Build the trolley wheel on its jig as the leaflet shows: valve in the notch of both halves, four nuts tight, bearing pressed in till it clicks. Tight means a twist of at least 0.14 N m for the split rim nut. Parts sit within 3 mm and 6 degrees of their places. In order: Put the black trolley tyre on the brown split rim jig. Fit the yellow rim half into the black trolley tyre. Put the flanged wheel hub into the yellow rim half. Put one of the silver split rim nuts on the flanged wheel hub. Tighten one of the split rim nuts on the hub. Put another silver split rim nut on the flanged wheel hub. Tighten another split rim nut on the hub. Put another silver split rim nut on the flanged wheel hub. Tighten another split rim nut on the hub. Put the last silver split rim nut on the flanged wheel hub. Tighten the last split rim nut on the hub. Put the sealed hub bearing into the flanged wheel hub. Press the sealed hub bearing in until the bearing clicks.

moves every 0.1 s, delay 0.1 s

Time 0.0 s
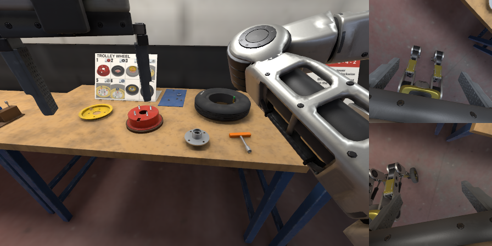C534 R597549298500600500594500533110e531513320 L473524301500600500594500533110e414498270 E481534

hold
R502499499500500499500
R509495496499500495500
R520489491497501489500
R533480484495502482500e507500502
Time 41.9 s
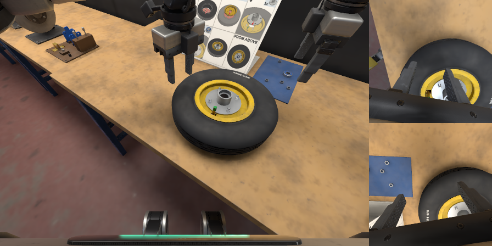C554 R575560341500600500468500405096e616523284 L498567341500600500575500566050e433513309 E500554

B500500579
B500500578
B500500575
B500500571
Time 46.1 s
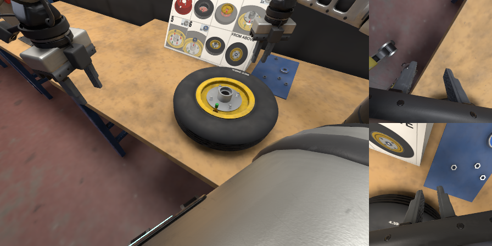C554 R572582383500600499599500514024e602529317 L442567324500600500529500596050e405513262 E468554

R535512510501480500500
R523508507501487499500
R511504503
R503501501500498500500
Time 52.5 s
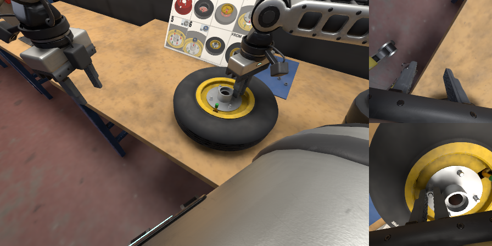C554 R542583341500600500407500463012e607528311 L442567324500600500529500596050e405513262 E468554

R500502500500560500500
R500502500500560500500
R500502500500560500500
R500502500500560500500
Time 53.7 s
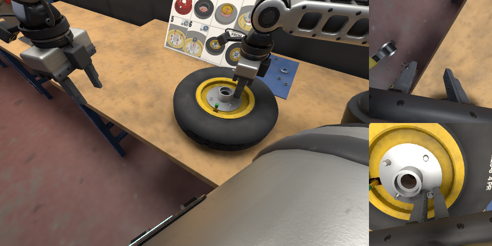C554 R542583341500600501562500579012e607528311 L442567324500600500529500596050e405513262 E468554

R500502500500559500500
R500502500500559501500
R500502500500560501500
R500502500500560500500
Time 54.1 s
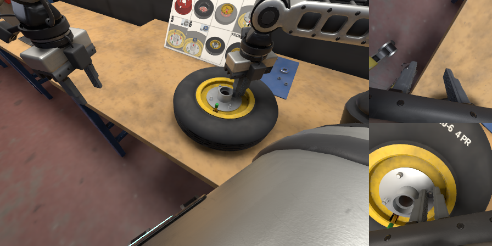C554 R542583341500600501600500504012e607528311 L442567324500600500529500596050e405513262 E468554

R500502500499560500500
R500502500500560501500
R500502500500560501500
R500502500500555500500
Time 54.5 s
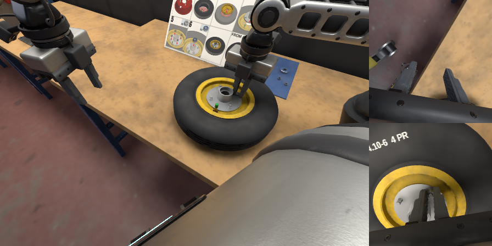C554 R542583341500600500574500433012e607528311 L442567324500600500529500596050e405513262 E468554

R500502500500535500500
R500502500500514500500
hold
hold
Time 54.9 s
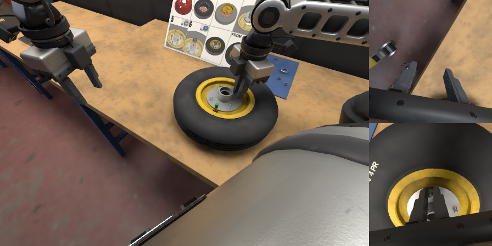C554 R542583341500600500531500405012e607528311 L442567324500600500529500596050e405513262 E468554

R500501500500476500514
R500500500500452500505
R500498500500442500500
R500497500500441500500
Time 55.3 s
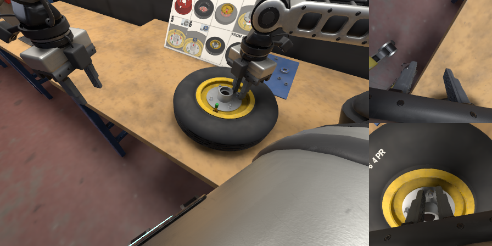C554 R542583341500600500569500427017e608528311 L442567324500600500529500596050e405513262 E468554

R500498500500441500500
R500500500500441500500
R500500500500441500500
R500500500500441499500
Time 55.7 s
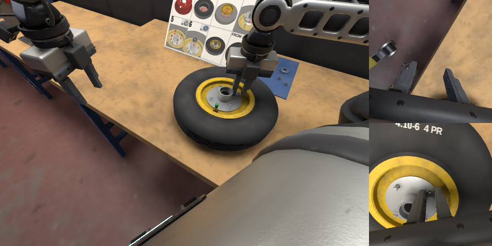C554 R542583341500600500600500495017e608527311 L442567324500600500529500596050e405513262 E468554

R500500500500441499500
R500500500500441500500
R500500500500441500500
R500500500500441500500
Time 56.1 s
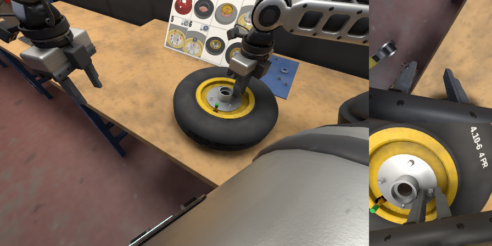C554 R542583341500600500559500580017e608527311 L442567324500600500529500596050e405513262 E468554

R500500500500441500500
R500500500500441500500
R500500500500441499500
R500500500500441499500
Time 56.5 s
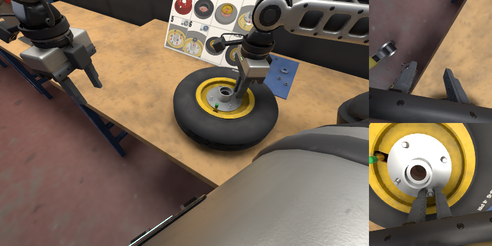C554 R542582341500600500476500597017e607528311 L442567324500600500529500596050e405513262 E468554

R500500500500441500500
R500500500500441500500
R500500500500442500500
R500501500500441500500
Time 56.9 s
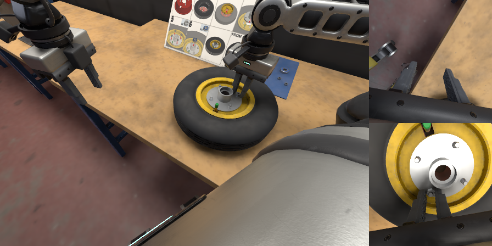C554 R542582341500600500416500554017e607528311 L442567324500600500529500596050e405513262 E468554

R500501500500441500500
R500502500500441500500
R500502500500441500500
R500502500500445500500
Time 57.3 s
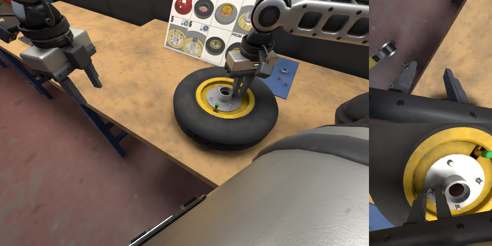C554 R542583341500600500408500460017e607528311 L442567324500600500529500596050e405513262 E468554

R500501500500466500500
R500501500500487500500
hold
hold
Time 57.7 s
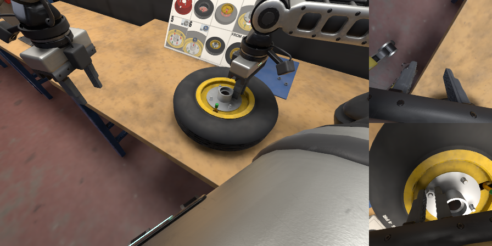C554 R542584341500600500433500426017e607528311 L442567324500600500529500596050e405513262 E468554

R500500500500525500483
R500500500500549500500
R500500500500558500500
R500500500500559500500
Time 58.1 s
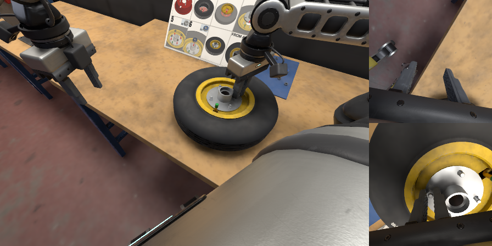C554 R542584341500600500411500453012e607528311 L442567324500600500529500596050e405513262 E468554

R500500500500559500500
R500500500500559500500
R500500500500559500500
R500500500500559500500
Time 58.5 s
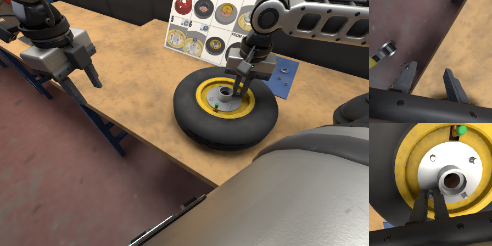C554 R542584341500600500412500548012e607528311 L442567324500600500529500596050e405513262 E468554

R500500500500559500500
R500500500500559500500
R500500500500559500500
R500500500500559500500
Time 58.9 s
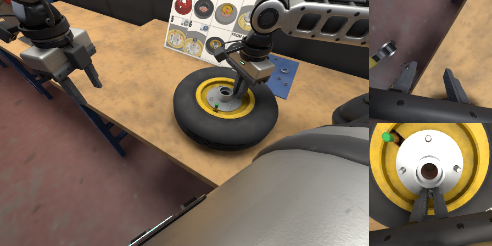C554 R542584341500600500480500598012e607528311 L442567324500600500529500596050e405513262 E468554

R500500500500559500500
R500500500500559500500
R500500500500559500500
R500500500500559500500
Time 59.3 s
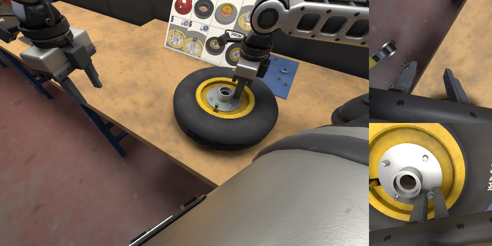C554 R542584341500600500553500585012e607528311 L442567324500600500529500596050e405513262 E468554

R500500500500559500500
R500500500500559500500
R500500500500559500500
R500500500500559500500
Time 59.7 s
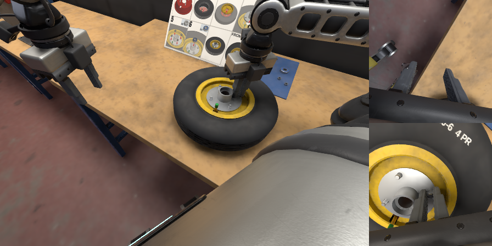C554 R542584341500600500599500513012e607528311 L442567324500600500529500596050e405513262 E468554

R500500500500559500500
R500500500500558500500
R500500500500559500500
R500500500500555500500
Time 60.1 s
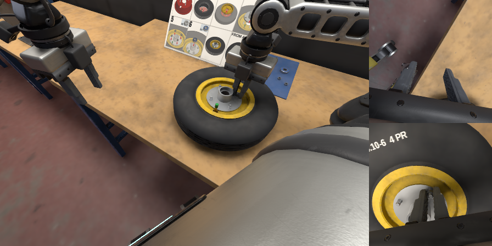C554 R542584341500600500574500433012e607528311 L442567324500600500529500596050e405513262 E468554

R500500500500535500500
hold
hold
R500500500500500500500
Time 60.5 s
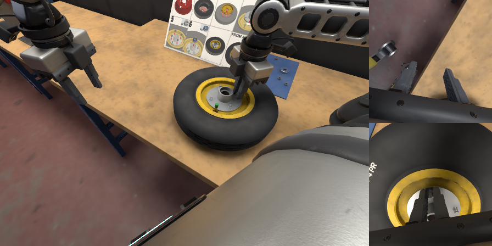C554 R542584341500600500530500405012e607528311 L442567324500600500529500596050e405513262 E468554

hold
R500500500500496500514
R500499500500476500505
R500498500500454500500
R500497500500443500500
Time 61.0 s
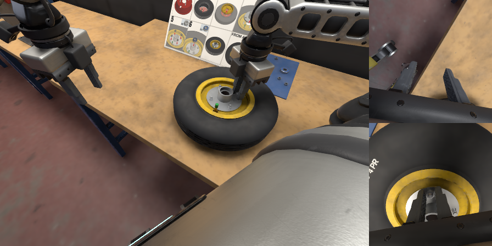C554 R542584341500600500552500414017e607528311 L442567324500600500529500596050e405513262 E468554

R500498500500441500500
R500499500500441500500
R500500500500441500500
R500500500500441500500
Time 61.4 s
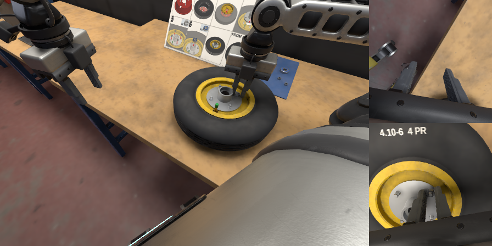C554 R542583341500600500599500484017e608527311 L442567324500600500529500596050e405513262 E468554

R500500500500441500500
R500500500500441499500
R500500500500441500500
R500500500500441500500
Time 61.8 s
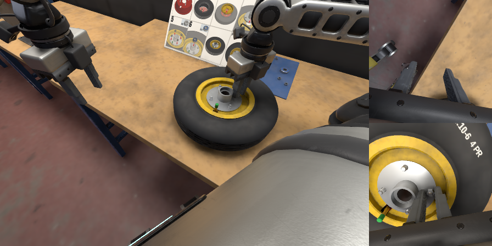C554 R542583341500600500575500566017e607528311 L442567324500600500529500596050e405513262 E468554

R500500500500442500500
R500500500500441500500
R500500500500441500500
R500500500500441500500
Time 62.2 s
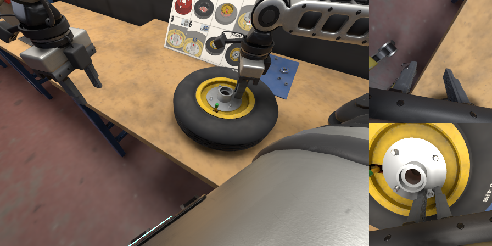C554 R542583341500600500509500600017e607528311 L442567324500600500529500596050e405513262 E468554

R500500500500441500500
R500500500500441500500
R500500500500441500500
R500500500500441500500
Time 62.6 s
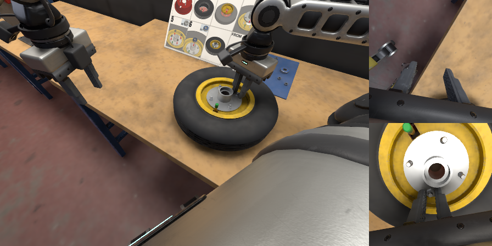C554 R542583341500600500429500571017e607528311 L442567324500600500529500596050e405513262 E468554

R500500500500441500500
R500501500500441500500
R500502500500441500500
R500502500500442500500
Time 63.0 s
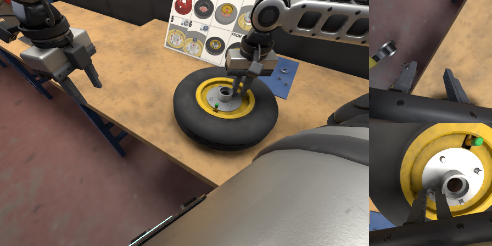C554 R542583341500600500402500481017e607528311 L442567324500600500529500596050e405513262 E468554

R500502500500446500500
R500501500500465501500
hold
R500500500500498500500
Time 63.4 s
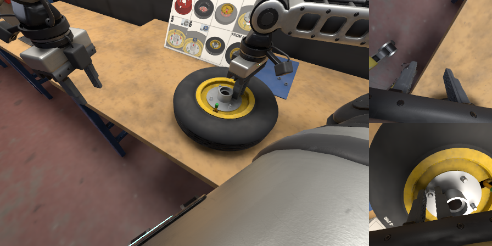C554 R542584341500600500432500426017e608527311 L442567324500600500529500596050e405513262 E468554

hold
R500500500
R500500500500504500483
R500500500500524500500
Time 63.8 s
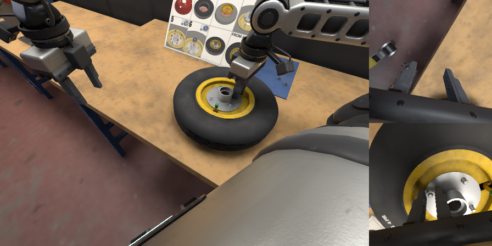C554 R542584341500600500432500427017e607528311 L442567324500600500529500596050e405513262 E468554

R500500500500546500500
R500500500500557500500
R500500500500559500500
R500500500500559500500
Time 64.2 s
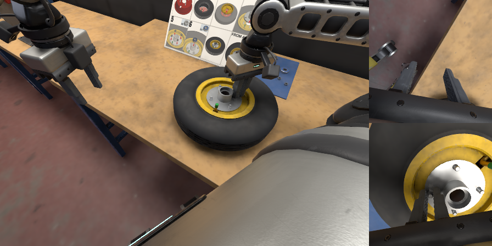C554 R542584341500600500404500473012e607528311 L442567324500600500529500596050e405513262 E468554

R500500500500559500500
R500500500500559500500
R500500500500559500500
R500500500500559500500
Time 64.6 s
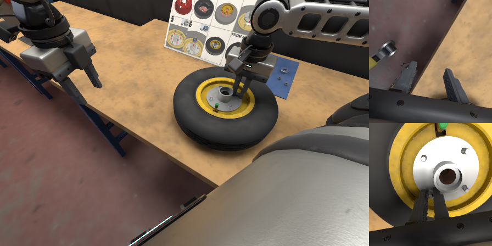C554 R542584341500600500418500557012e608527311 L442567324500600500529500596050e405513262 E468554

R500500500500559500500
R500500500500559500500
R500500500500559500500
R500500500500559500500
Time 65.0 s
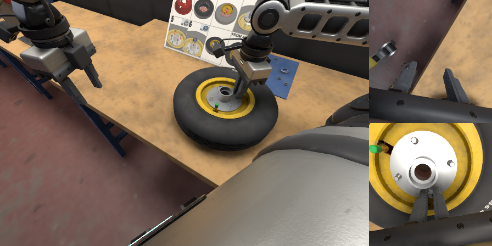C554 R542584341500600500502500600012e608527311 L442567324500600500529500596050e405513262 E468554

R500500500500559500500
R500500500500559500500
R500500500500559500500
R500500500500559500500
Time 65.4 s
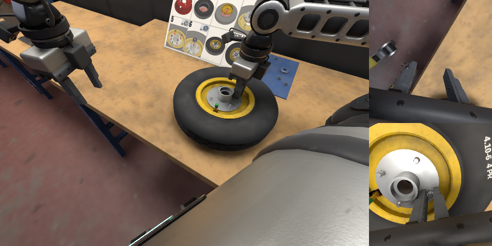C554 R542584341500600500578500563012e607528311 L442567324500600500529500596050e405513262 E468554

R500500500500559500500
R500500500500559500500
R500500500500559500500
R500500500500559500500
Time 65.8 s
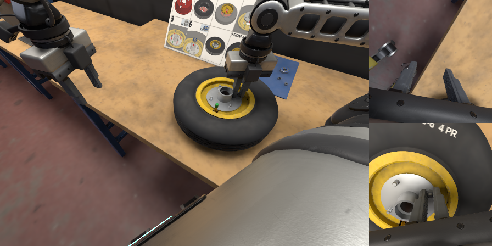C554 R542584341500600500598500481012e607528311 L442567324500600500529500596050e405513262 E468554

R500500500500559500500
R500500500501558500500
R500500500501554500500
R500500500500535500500
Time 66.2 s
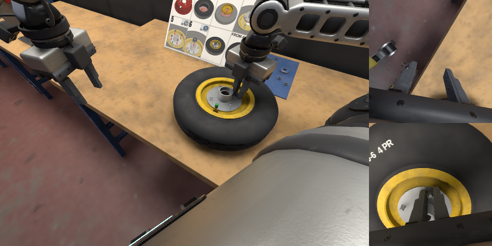C554 R542584341500600500558500418012e607528311 L442567324500600500529500596050e405513262 E468554

hold
R500500500500502500500
hold
hold
R500499500500476500514
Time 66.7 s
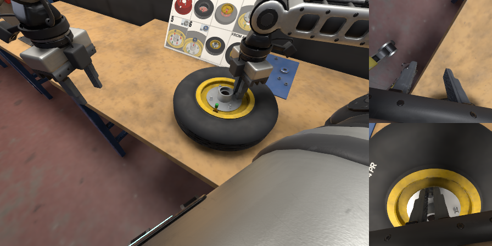C554 R542584341500600500530500405012e607528311 L442567324500600500529500596050e405513262 E468554

R500498500500451500505
R500497500500442500500
R500497500500441500500
R500498500500441500500
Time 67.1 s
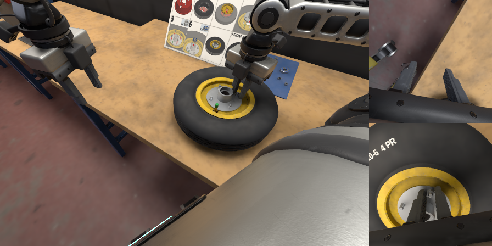C554 R542583341500600500583500444017e607528311 L442567324500600500529500596050e405513262 E468554

R500500500500441500500
R500501500499441500500
R500500500500441500500
R500500500500441500500
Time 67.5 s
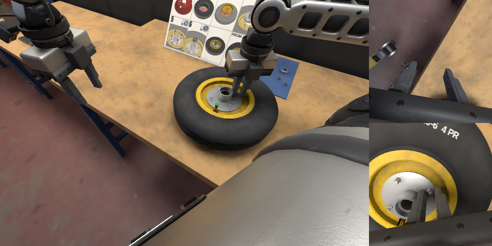C554 R542583341500600500596500528017e607527311 L442567324500600500529500596050e405513262 E468554

R500500500500441500500
R500500500500441500500
R500500500500441500500
R500500500500441499500
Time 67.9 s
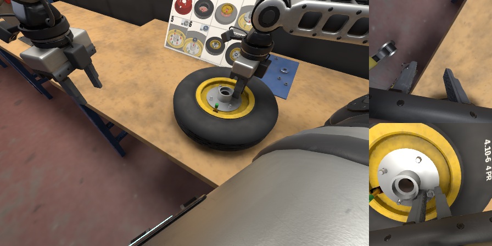C554 R542583341500600500550500587017e608527311 L442567324500600500529500596050e405513262 E468554

R500500500500442500500
R500500500500442500500
R500500500500441500500
R500500500500441500500
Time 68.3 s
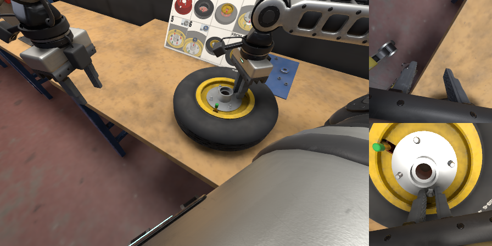C554 R542583341500600500456500590017e607528311 L442567324500600500529500596050e405513262 E468554

R500500500500441500500
R500500500500441500500
R500500500500441500500
R500501500500441500500
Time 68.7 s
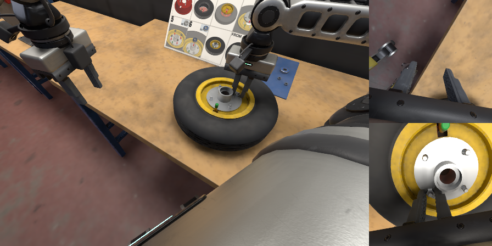C554 R542583341500600500403500524017e607528311 L442567324500600500529500596050e405513262 E468554

R500502500500441500500
R500502500500441500500
R500502500500445500500
R500501500500465500500
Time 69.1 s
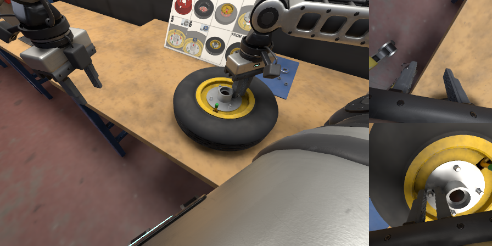C554 R542584341500600500419500442017e607528311 L442567324500600500529500596050e405513262 E468554

hold
hold
hold
R500500500500524500483
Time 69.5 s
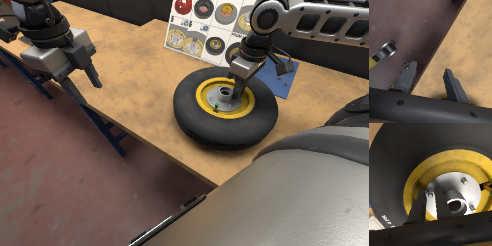C554 R542584341500600500432500426017e607528311 L442567324500600500529500596050e405513262 E468554

R500500500500548500500
R500500500500558500500
R500500500500559500500
R500500500500559500500
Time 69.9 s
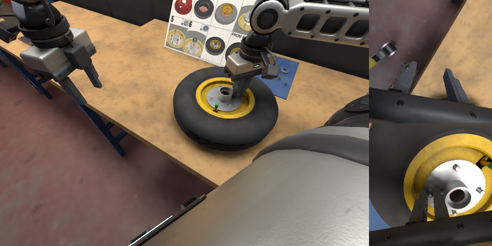C554 R542584341500600500401500484012e607528311 L442567324500600500529500596050e405513262 E468554

R500500500501559500500
R500500500501559500500
R500500500500559500500
R500500500500559500500
